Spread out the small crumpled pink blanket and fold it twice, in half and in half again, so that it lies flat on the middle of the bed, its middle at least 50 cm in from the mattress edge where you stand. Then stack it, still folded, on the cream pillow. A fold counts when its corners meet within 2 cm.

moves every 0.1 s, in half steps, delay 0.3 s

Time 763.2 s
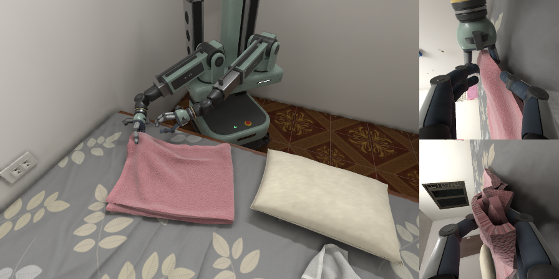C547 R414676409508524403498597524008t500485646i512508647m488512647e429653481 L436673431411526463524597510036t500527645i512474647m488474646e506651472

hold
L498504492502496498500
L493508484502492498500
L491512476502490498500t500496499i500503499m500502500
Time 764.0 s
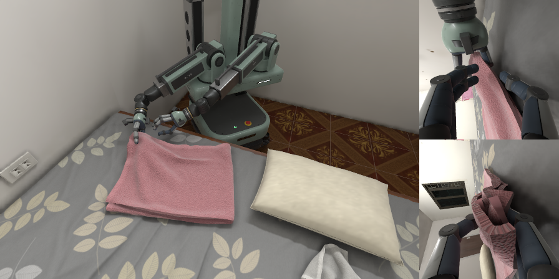C547 R414676409508524403498597524008t500485646i512508647m488512647e429653481 L434676430413531462529595513034t500526645i512475646m488475646e503651472

L491506476500492500500t500501500i500499500m500501500
L491502478m500501500
L491500478500496500500
L491498478500496500500
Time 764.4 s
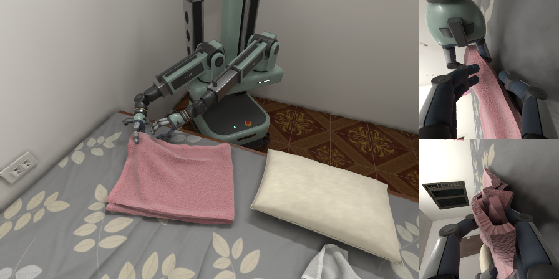C547 R414676409508524403498597524008t500485646i512508647m488512647e429653481 L432679425417533456530594516034t500526646i512475647m488475647e499653470

L491498478500496500500t500499500i500501500m500501500
L491500478500496500500
L491500478500496500500
L493500484500496500500
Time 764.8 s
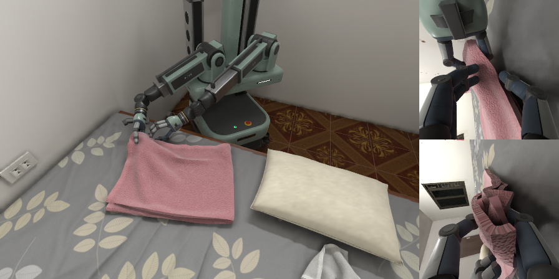C547 R414676409508524403498597524008t500485646i512508647m488512647e429653481 L430679421418533454529594516033t500526645i512475647m488476647e496653467

L498498492
hold
hold
L502496506t500501500i500499500m500499500
